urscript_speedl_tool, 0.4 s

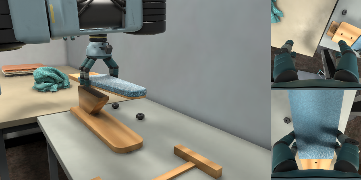R -124 162 757, 1 100 -1, -84 0 -54, 91, tips 19 -53 131, 19 54 132, -19 58 132, -19 -59 132. L -330 18 980, 0 100 0, 79 0 -61, 112, tips 19 66 131, 19 -66 131, -19 -66 131, -19 66 131. Base. Camera 1115, 0 25 97, 100 -1 0

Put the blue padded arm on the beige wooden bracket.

speedl(in_tool([0.005, -0.005, 0.017, 0.00, -0.08, -0.02]), a=5) # right
rq_move(81) # right
set_thumb([0.000, 0.000, 0.000]) # right
set_index([0.000, 0.000, 0.000]) # right
set_middle([0.000, 0.000, 0.000]) # right
set_ring([0.000, 0.000, 0.000]) # right
speedl(in_tool([0.000, 0.000, 0.000, 0.00, 0.00, 0.00]), a=5) # left
rq_move(0) # left
set_thumb([0.000, 0.000, 0.000]) # left
set_index([0.000, 0.000, 0.000]) # left
set_middle([0.000, 0.000, 0.000]) # left
set_ring([0.000, 0.000, 0.000]) # left
set_base([0.000, 0.000, 0.000])
